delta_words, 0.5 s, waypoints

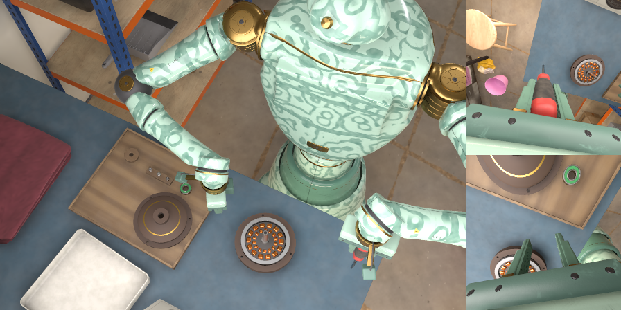R -93 1442 565, 0 100 0, -7 0 100, 42. L 234 1223 361, 0 100 0, -92 0 40, 29. Base. Camera 1545, -3 90 44, 100 4 0

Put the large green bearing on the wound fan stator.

R left 85 down 39 away 64 ccw 19 L right 0 tipaway 0 close 10 B500500500
